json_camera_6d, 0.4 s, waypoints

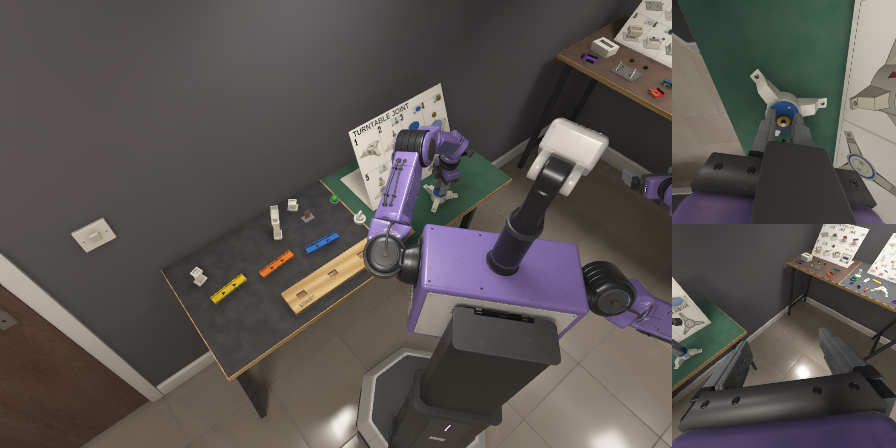R 799 -127 1120, 20 -39 90, 97 -2 -22, 94. L 372 -127 1556, 0 59 81, -34 -76 55, 25. Base. Camera 1233, 0 -59 -81
{"right": {"position": [0.799, -0.127, 1.120], "rotation": [-0.108, -0.922, -0.373, 0.975, -0.024, -0.223], "gripper": 0.094}, "left": {"position": [0.372, -0.127, 1.556], "rotation": [-0.942, 0.271, -0.199, -0.336, -0.761, 0.554], "gripper": 0.025}, "base": [0.000, 0.000, 0.000]}

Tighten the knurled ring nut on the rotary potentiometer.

{"right": {"position": [0.798, -0.127, 1.120], "rotation": [-0.108, -0.921, -0.373, 0.975, -0.024, -0.223], "gripper": 0.094}, "left": {"position": [0.372, -0.126, 1.556], "rotation": [-0.217, 0.787, -0.577, -0.976, -0.176, 0.127], "gripper": 0.025}, "base": [0.000, 0.000, 0.000]}
